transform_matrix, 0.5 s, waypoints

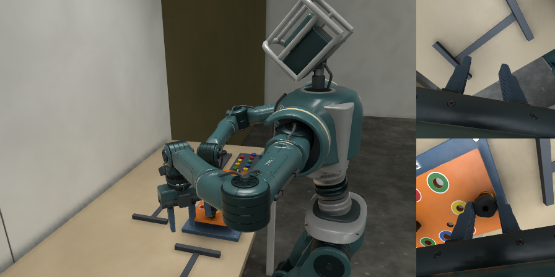R 323 151 87, -1 0 -100, 2 100 0, 33. L 304 367 168, 0 0 -100, -68 -73 0, 44. Base. Camera -129 1049 699, 42 -84 -34, -90 -44 -4
right matrix: -1.000 0.024 -0.006 0.323 0.024 1.000 0.000 0.151 0.006 0.000 -1.000 0.087; gripper: 0.033
left matrix: 0.735 -0.678 -0.002 0.304 -0.678 -0.735 0.002 0.367 -0.003 0.000 -1.000 0.168; gripper: 0.044
base: 0.000 0.000 0.000

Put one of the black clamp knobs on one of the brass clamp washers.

right matrix: -0.649 0.761 -0.005 0.323 0.761 0.649 -0.005 0.151 0.000 -0.008 -1.000 0.087; gripper: 0.000
